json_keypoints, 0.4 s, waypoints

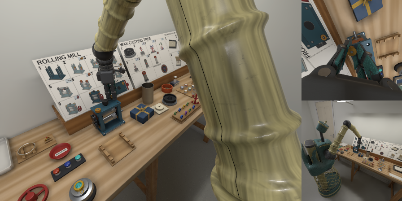R 773 -123 163, 0 0 -100, -96 30 0, 23. Base. Head -26 35. Camera 129 -38 568, 73 -36 -58, -44 -90 0
{"arm": {"points": [772.9, -122.8, 282.8, 793.2, -129.1, 162.8, 752.2, -116.4, 162.8]}, "base": [0.0, 0.0, 0.000], "head": [-0.451, 0.618]}

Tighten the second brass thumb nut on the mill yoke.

{"arm": {"points": [772.9, -124.2, 283.5, 787.3, -130.3, 163.4, 757.8, -117.7, 163.5]}, "head": [-0.449, 0.618]}
